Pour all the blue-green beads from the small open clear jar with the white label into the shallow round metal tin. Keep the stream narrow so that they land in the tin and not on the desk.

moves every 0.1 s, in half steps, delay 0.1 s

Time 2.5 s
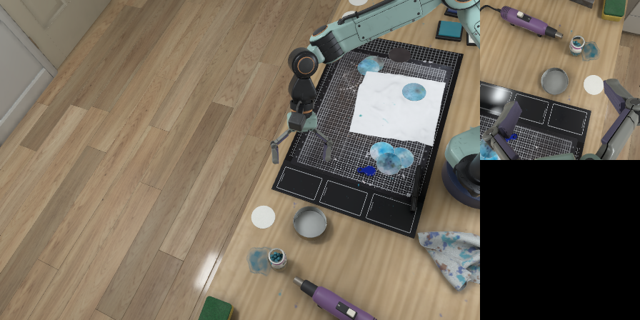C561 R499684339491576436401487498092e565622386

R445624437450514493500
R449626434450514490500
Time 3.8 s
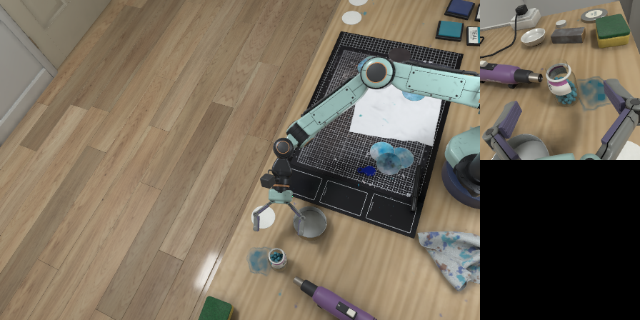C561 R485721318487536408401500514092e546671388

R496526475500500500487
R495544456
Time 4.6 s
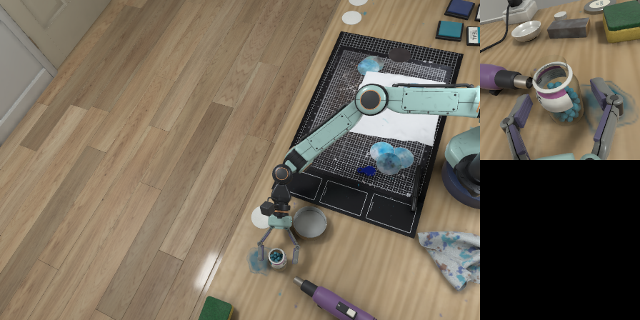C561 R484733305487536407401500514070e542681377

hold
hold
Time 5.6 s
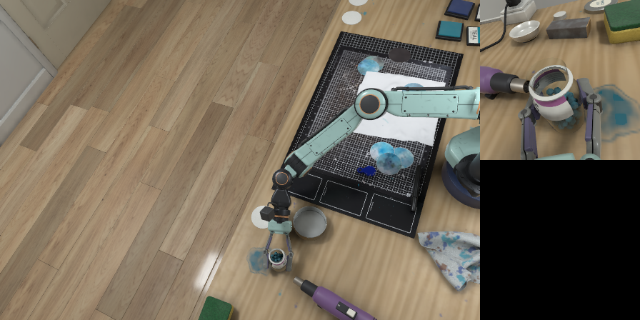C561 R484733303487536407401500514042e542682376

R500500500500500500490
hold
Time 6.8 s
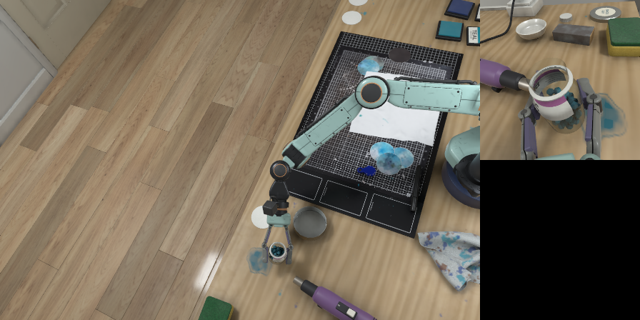C561 R484725307490544411402481502042e542669378

R508480549530470550500
R508488553530470550500
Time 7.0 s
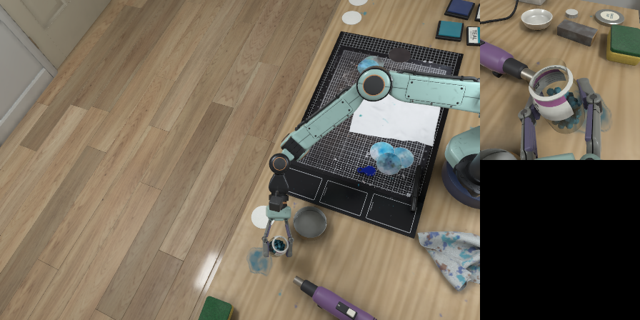C561 R485723311491550414406467491042e542662379

R508492556530468550500
R509498559530468550500
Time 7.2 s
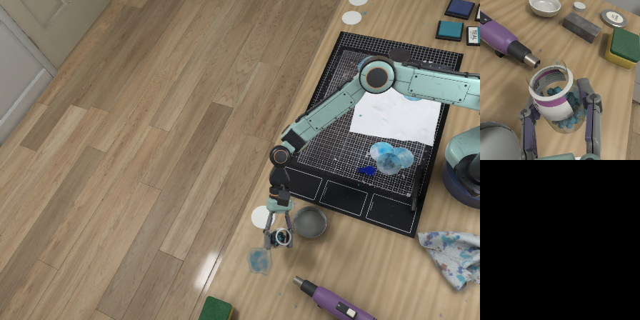C561 R486722316490556418414454479042e543657379

R510502557530468550500
R509508552528472546500
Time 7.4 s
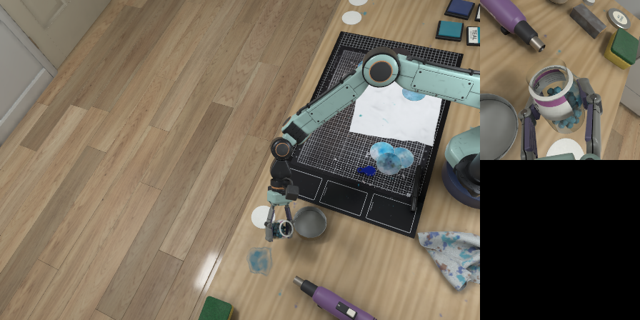C561 R487722321489562422424444466042e544652379

R506510545523476540500
R505510536517482530500
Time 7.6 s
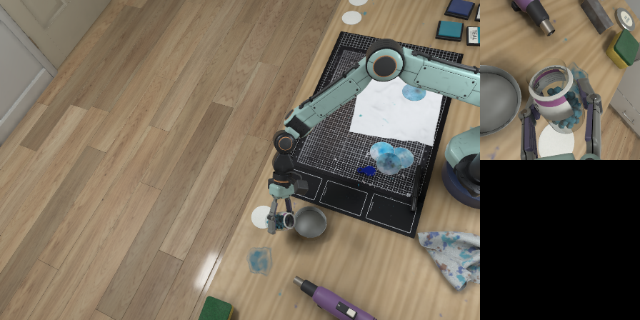C561 R487722325486567427436438455042e545648378

R503510530513486522500
R504508518
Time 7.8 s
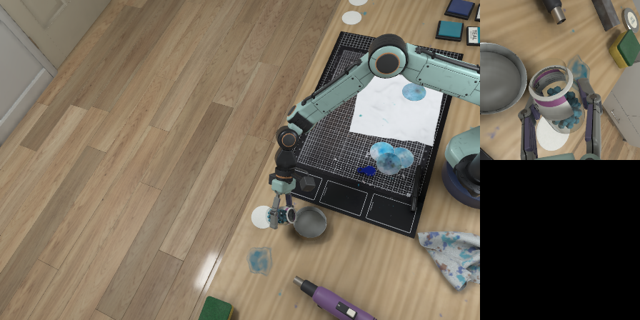C561 R488723328484569429444435449042e545646378

R501504508
hold
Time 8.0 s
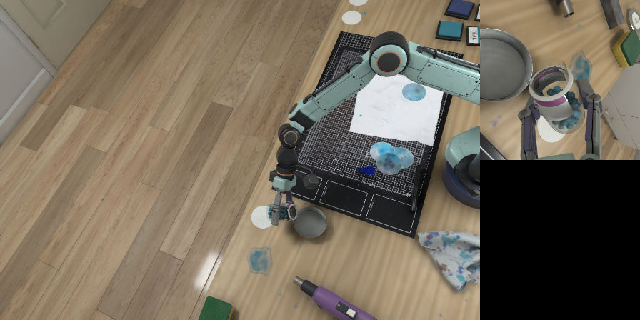C561 R488724330483570431448434446042e545646378

hold
hold
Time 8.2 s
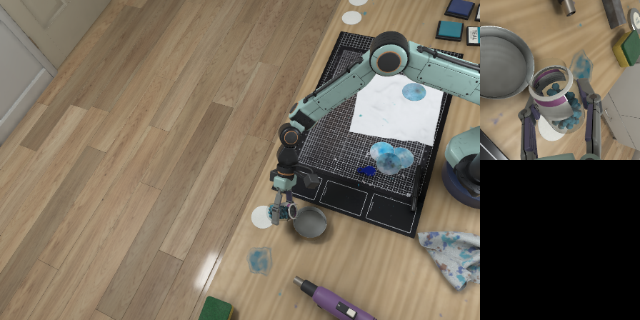C561 R488724330483570431448434446042e545646378

hold
hold
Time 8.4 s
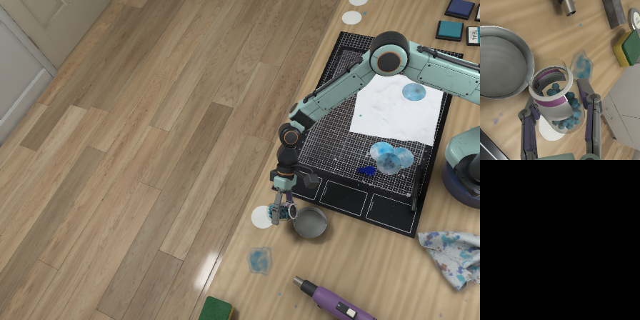C561 R488724330483570431448434446042e545646378

R498502499503498510500
R498504499504496518500
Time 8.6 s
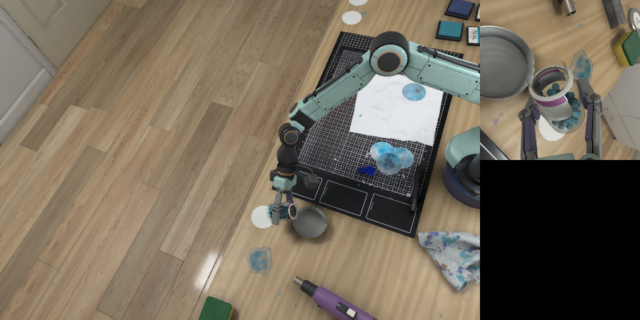C561 R488724330483570431448434446042e545646378

R497506498506492532500
R497506498506490539500
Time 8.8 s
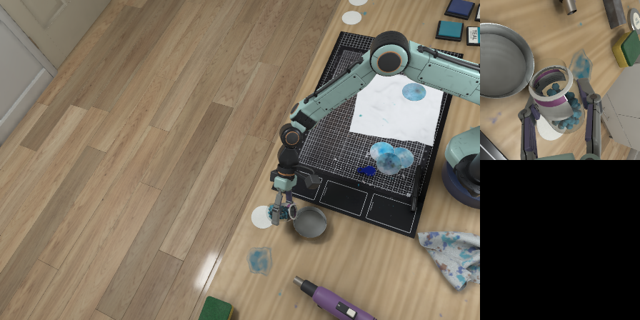C561 R488725330480570432453432444042e546645377

R500508497507488548500e501486488
R501508496507486550500
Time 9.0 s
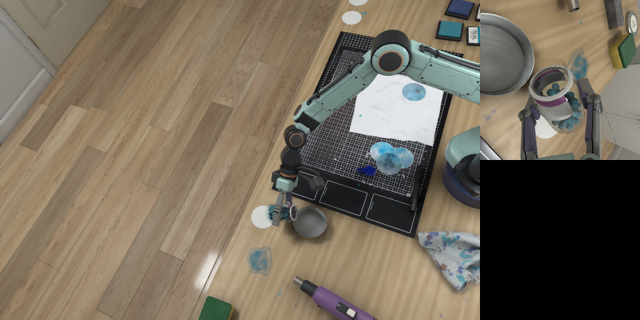C561 R488725330473568432464428441042e546644377

R502508494508486553500
R503506492508486553500
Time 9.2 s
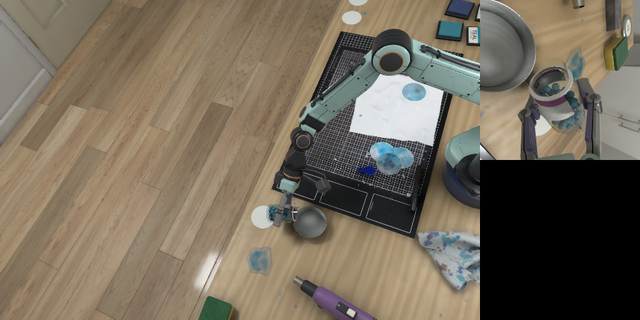C561 R488726329466565432478425438042e546643376

R505502494504488551500
R508500493502488547500
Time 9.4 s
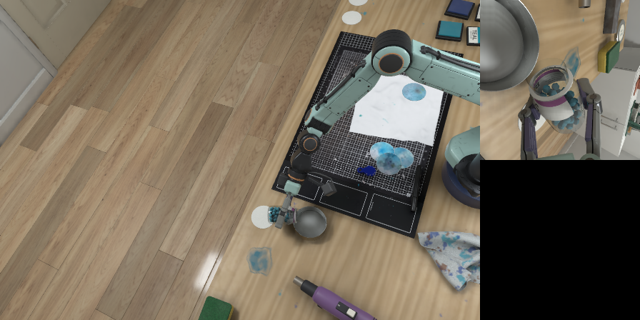C561 R488726329458560432494424436042e546643376

R506498495502488541500
R506496495501490536500
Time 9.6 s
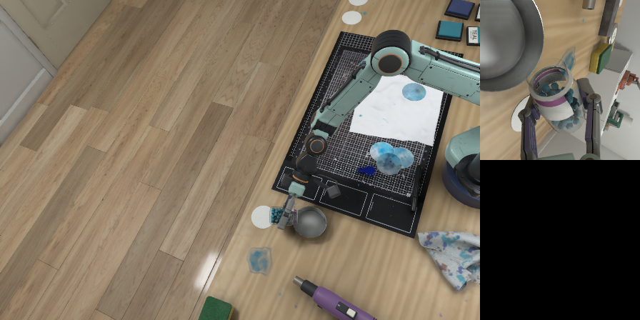C561 R489726328453555431507424435042e545645377

R506494495500492530500
R506494495501492526500
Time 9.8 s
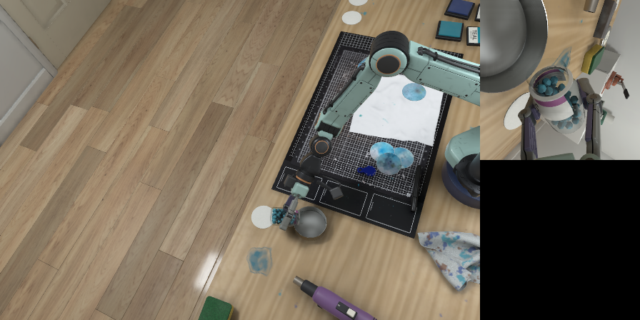C561 R489726328449550430517426435042e545646378

R505494496500494523500
R504494498500494523500
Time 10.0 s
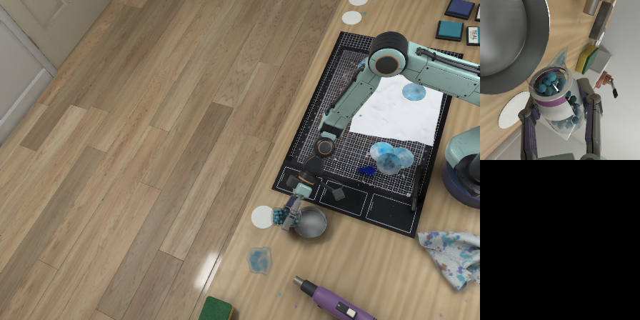C561 R490725327447546429524427436042e545647379

R506494499499494522500
R507496498499494522500
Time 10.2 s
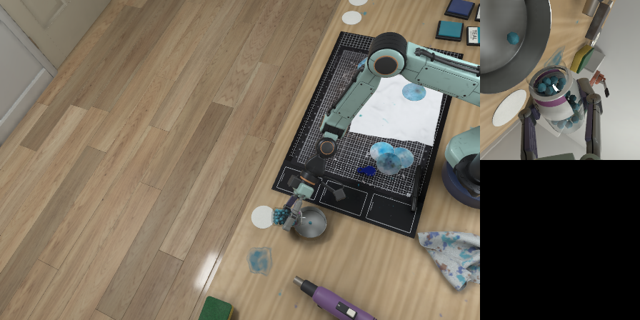C561 R490725327445542428530429436042e545648379

R507494498499494522500
R507494498499494522500
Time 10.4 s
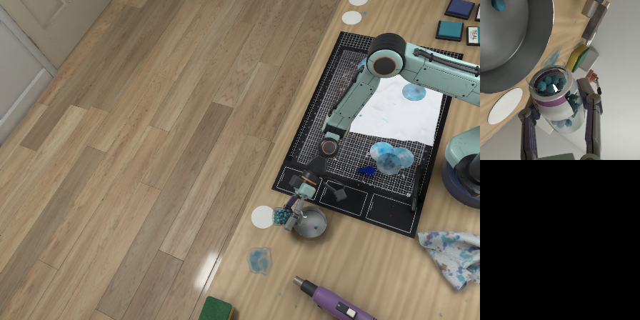C561 R491725327444538427536431437042e545650380

R507494498499494522500
R507494498499494522500
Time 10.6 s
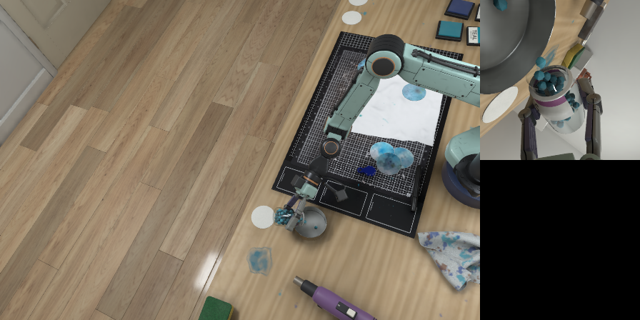C561 R491724327443535425541433438042e545652381

R507494498498494523500
R507496498498494523500
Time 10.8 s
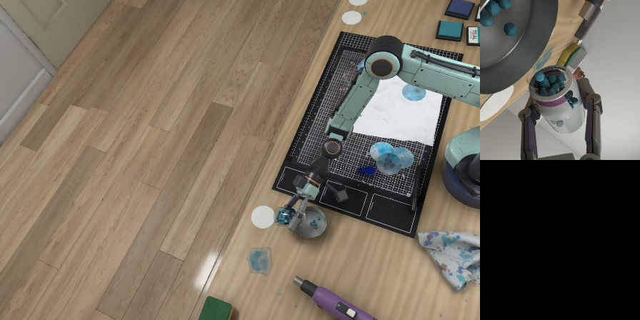C561 R492724326442530424547436439042e545653382

R507494498498494523500
R508494499499494522500
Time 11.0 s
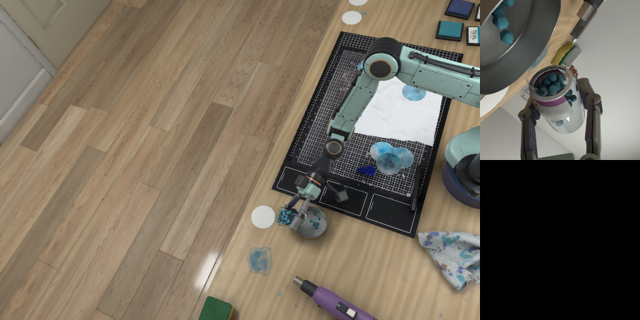C561 R492723326442526423552439440042e545656383

R508494499497494520500
R508494499497494520500
